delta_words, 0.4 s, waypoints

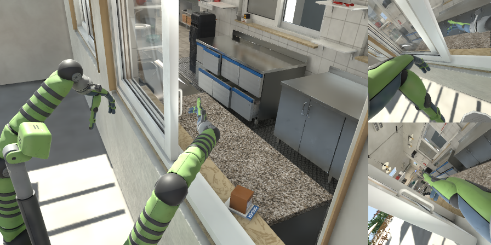R 3 679 1293, -80 10 59, 60 5 80, 0, tips 73 112 92, 22 80 122, 4 84 130. L -312 572 1033, 0 100 0, -36 0 -93, 118, tips 15 27 141, 23 -110 144, 6 -110 144. Camera 1028, 1 49 87, 100 -1 0

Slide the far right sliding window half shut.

R left 40 away 65 tipaway 0i500500500m500500500 L right 0 tipaway 0
